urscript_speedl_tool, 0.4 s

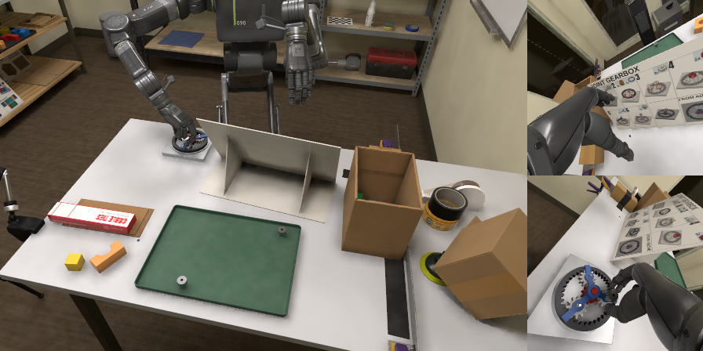R -267 804 1076, -1 100 0, 92 1 -40, 28, tips 15 25 124, 24 68 126, 6 69 125, -10 41 64, -21 39 58. L 94 566 1003, 0 100 0, -9 0 100, 96, tips 15 12 123, 21 -106 124, 4 -106 125, -13 -107 122, -28 -104 102. Base. Camera 871, 1 67 74, 100 -2 0

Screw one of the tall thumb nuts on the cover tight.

speedl(in_tool([0.000, 0.002, 0.000, -0.01, 0.01, -1.95]), a=5) # right
rq_move(180) # right
set_thumb([0.000, 0.000, 0.000]) # right
set_index([0.000, 0.000, 0.000]) # right
set_middle([0.000, 0.000, 0.000]) # right
set_ring([0.000, -0.002, 0.006]) # right
set_little([-0.002, 0.000, 0.003]) # right
speedl(in_tool([0.000, -0.001, 0.000, 0.00, 0.00, 0.00]), a=5) # left
rq_move(0) # left
set_thumb([0.000, 0.000, 0.000]) # left
set_index([0.000, 0.000, 0.000]) # left
set_middle([0.000, 0.000, 0.000]) # left
set_ring([0.000, 0.000, 0.000]) # left
set_little([0.000, 0.000, 0.000]) # left
set_base([0.000, 0.000, 0.000])
